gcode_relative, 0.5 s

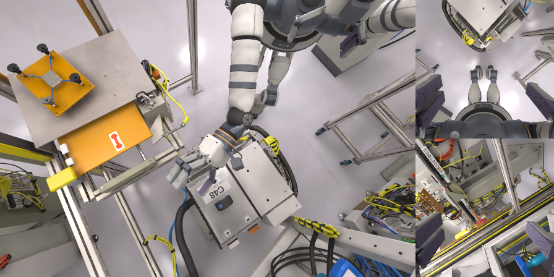R 750 -236 409, 90 -38 -19, 5 53 -85, 120. L 344 -7 536, 0 0 -100, 0 -100 0, 120. Camera 753 -206 899, -29 -2 -96, -22 97 5

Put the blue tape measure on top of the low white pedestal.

T1 G91 G1 X-38.5 Y12.9 Z-42.5 A-7.8 B-1.8 C11.6 S80.0
T2 G91 G1 X83.9 Y7.2 Z-44.6 A-3.7 B-12.1 C-7.9 S81.1
